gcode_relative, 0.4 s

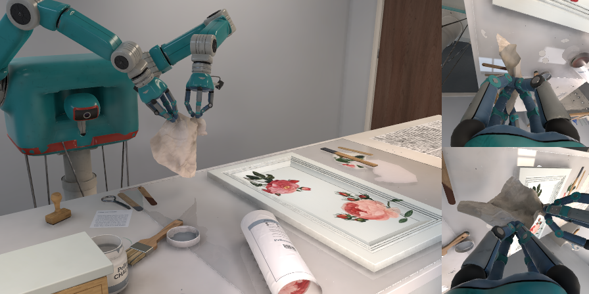R 447 154 243, 17 54 -83, 65 57 50, 0, tips 0 -5 125, 4 0 127, 0 7 125, -7 0 127. L 444 246 233, 20 -23 -95, 55 83 -9, 0, tips 0 2 118, 3 0 118, 0 -8 122, -7 0 121. Camera 1605 -475 566, -78 54 -30, 57 82 1

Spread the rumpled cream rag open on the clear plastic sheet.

T1 G91 G1 X-7.8 Y0.7 Z-8.6 A2.5 B-6.8 C-0.3 S0.0
T2 G91 G1 X-7.5 Y0.4 Z-8.0 A0.5 B0.6 C0.0 S0.0
